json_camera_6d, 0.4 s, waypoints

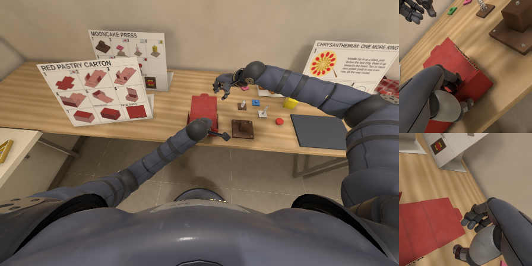R 101 -190 653, -6 43 90, -57 -76 32, 36, tips 15 22 124, 21 73 125, 4 75 125, -12 75 121, -28 77 110. L 33 5 668, 0 49 87, -27 84 -48, 3, tips 17 -46 122, 21 -65 125, 4 -62 124, -13 -60 121, -28 -63 109. Base. Camera 614, 0 -50 -87
{"right": {"position": [0.101, -0.190, 0.653], "rotation": [-0.816, 0.497, -0.294, -0.574, -0.755, 0.316], "gripper": 0.036, "thumb": [0.015, 0.022, 0.124], "index": [0.021, 0.073, 0.125], "middle": [0.004, 0.075, 0.125], "ring": [-0.012, 0.075, 0.121], "little": [-0.028, 0.077, 0.110]}, "left": {"position": [0.033, 0.005, 0.668], "rotation": [0.964, 0.234, -0.130, -0.268, 0.837, -0.477], "gripper": 0.003, "thumb": [0.017, -0.046, 0.122], "index": [0.021, -0.065, 0.125], "middle": [0.004, -0.062, 0.124], "ring": [-0.013, -0.060, 0.121], "little": [-0.028, -0.063, 0.109]}, "base": [0.000, 0.000, 0.000]}

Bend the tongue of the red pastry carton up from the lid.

{"right": {"position": [0.076, -0.234, 0.692], "rotation": [-0.969, 0.212, -0.129, -0.247, -0.874, 0.418], "gripper": 0.039, "thumb": [0.015, 0.020, 0.124], "index": [0.021, 0.074, 0.125], "middle": [0.004, 0.075, 0.125], "ring": [-0.012, 0.074, 0.121], "little": [-0.028, 0.077, 0.110]}, "left": {"position": [0.038, 0.012, 0.670], "rotation": [0.964, 0.239, -0.121, -0.267, 0.865, -0.424], "gripper": 0.000, "thumb": [0.016, -0.065, 0.112], "index": [0.021, -0.051, 0.120], "middle": [0.005, -0.055, 0.121], "ring": [-0.012, -0.060, 0.121], "little": [-0.028, -0.064, 0.109]}, "base": [0.000, 0.000, 0.001]}
